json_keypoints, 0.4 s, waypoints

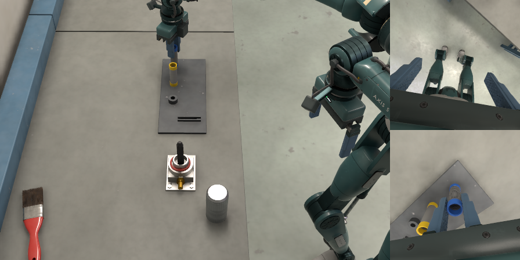R 481 -590 79, -1 0 -100, -79 -62 0, 23. L 369 49 323, 0 0 -100, 0 -100 0, 110. Camera 923 644 1191, -25 -61 -75, -92 38 0
{"right": {"points": [482.2, -590.9, 199.2, 498.2, -577.1, 79.1, 464.0, -603.8, 79.3]}, "left": {"points": [368.7, 48.8, 442.7, 368.7, -16.2, 322.7, 368.6, 113.8, 322.7]}}

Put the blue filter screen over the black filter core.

{"right": {"points": [490.9, -565.5, 275.4, 505.9, -552.1, 155.4, 474.6, -576.9, 155.4]}, "left": {"points": [368.5, 49.1, 442.8, 368.5, -15.9, 322.8, 368.4, 114.1, 322.8]}}
